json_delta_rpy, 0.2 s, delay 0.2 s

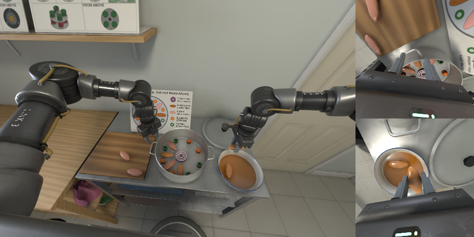R 495 -248 142, 1 0 -100, 100 9 1, 32. L 507 187 135, 0 0 -100, 78 -62 0, 48. Base. Camera 132 8 665, 71 7 -70, 10 -99 0

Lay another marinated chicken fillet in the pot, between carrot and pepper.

{"right": {"position": {"x": -3.5, "y": 43.3, "z": 20.3}, "rotation": {"roll": 0.3, "pitch": -0.3, "yaw": -0.7}, "grip": 0.24}, "left": {"position": {"x": -13.2, "y": 42.4, "z": -14.9}, "rotation": {"roll": -0.1, "pitch": 0.4, "yaw": 1.7}}}
